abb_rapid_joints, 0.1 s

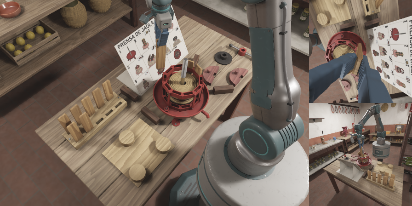R joints 17 23 101 0 56 107, 537 -158 378, 0 0 -100, 82 -57 0, 11. Torso joints 255. Base. Camera 98 430 1029, 35 -43 -83, -79 -62 -1
MoveAbsJ [17.5,22.6,100.7,0.3,56.5,107.5], vmax, fine, tool0;
g_MoveTo 10.9;
Set_torso [255.0];
Set_base [0.0,0.0,0.0];

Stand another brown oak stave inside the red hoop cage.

MoveAbsJ [22.8,22.7,100.8,-0.2,56.6,105.3], vmax, fine, tool0;
g_MoveTo 0.0;
